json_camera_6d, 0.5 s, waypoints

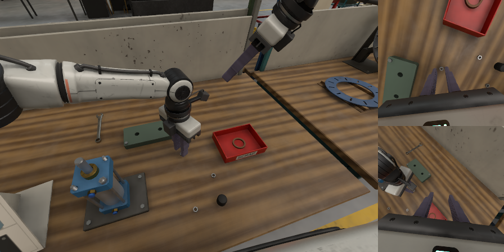R 126 -159 459, -42 38 83, 55 -62 56, 50. L -28 81 546, 0 67 74, 69 54 -49, 26. Base. Camera 493, 0 -67 -74
{"right": {"position": [0.126, -0.159, 0.459], "rotation": [-0.722, -0.690, -0.049, 0.552, -0.617, 0.561], "gripper": 0.050}, "left": {"position": [-0.028, 0.081, 0.546], "rotation": [0.727, -0.509, 0.462, 0.687, 0.537, -0.490], "gripper": 0.026}, "base": [0.000, 0.000, 0.000]}

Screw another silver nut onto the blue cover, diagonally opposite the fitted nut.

{"right": {"position": [0.126, -0.159, 0.459], "rotation": [-0.722, -0.690, -0.048, 0.552, -0.617, 0.561], "gripper": 0.050}, "left": {"position": [-0.027, 0.096, 0.560], "rotation": [0.692, -0.534, 0.485, 0.722, 0.511, -0.466], "gripper": 0.026}, "base": [0.000, 0.000, 0.000]}
